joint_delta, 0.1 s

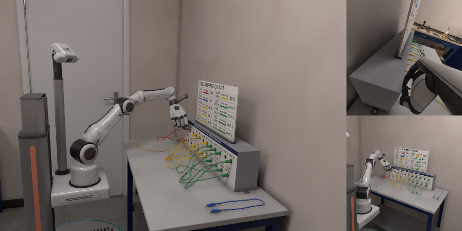R joints -27 45 44 -85 127 84, 745 157 129, 30 -7 -95, -20 -98 1, 0, tips 19 51 154, 26 79 158, 9 65 88, -15 62 79, -32 60 73. Torso joints 284. Base. Camera 16 -1390 573, 37 91 -20, 93 -37 4

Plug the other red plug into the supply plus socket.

R493451583535440552505t501495500i499506499m500499502r500499501l501499501 B500500500
